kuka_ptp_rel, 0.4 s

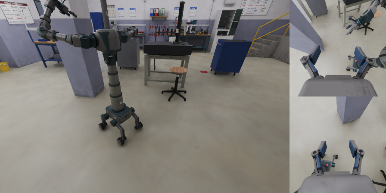R joints 115 74 -106 144 -117 69 67, 421 -243 1171, 65 14 -75, 18 -98 -2, 68. L joints 100 41 -42 99 -65 85 -9, 425 92 1492, 23 -80 -56, -97 -20 -12, 96. Torso joints 463. Base. Camera -1147 817 1459, 53 -66 -54, -78 -63 0

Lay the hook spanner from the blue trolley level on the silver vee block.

R: PTP_REL {A1 0.04, A2 0.10, A3 0.02, A4 0.11, A5 0.01, A6 0.03, A7 0.00}
L: PTP_REL {A1 0.04, A2 0.01, A3 0.02, A4 0.11, A5 0.01, A6 -0.02, A7 0.10}
SET_base({forward -34.4, left 101.1, turn_left 4.76})
